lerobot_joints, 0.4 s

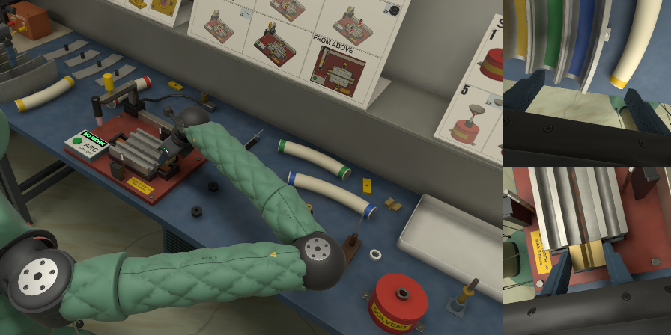R joints 105 52 -92 129 -69 63 -18, 574 -63 90, -2 49 -87, 100 5 1, 43. L joints -54 86 81 114 99 -116 22, 507 652 166, 0 0 -100, 0 -100 0, 110. Torso joints 472. Camera -112 -808 992, 62 40 -68, 60 -79 8
{"right_j1.pos": 104.7, "right_j2.pos": 52.0, "right_j3.pos": -92.3, "right_j4.pos": 128.6, "right_j5.pos": -68.9, "right_j6.pos": 62.9, "right_j7.pos": -18.2, "right_grip.pos": 39, "left_j1.pos": -53.9, "left_j2.pos": 86.0, "left_j3.pos": 81.3, "left_j4.pos": 113.9, "left_j5.pos": 99.3, "left_j6.pos": -115.6, "left_j7.pos": 22.2, "left_grip.pos": 100, "t1.pos": 472.2}

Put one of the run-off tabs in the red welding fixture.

{"right_j1.pos": 104.0, "right_j2.pos": 52.0, "right_j3.pos": -92.6, "right_j4.pos": 129.1, "right_j5.pos": -69.7, "right_j6.pos": 62.3, "right_j7.pos": -18.0, "right_grip.pos": 34, "left_j1.pos": -53.9, "left_j2.pos": 86.0, "left_j3.pos": 81.3, "left_j4.pos": 113.9, "left_j5.pos": 99.3, "left_j6.pos": -115.6, "left_j7.pos": 22.2, "left_grip.pos": 100, "t1.pos": 472.4}
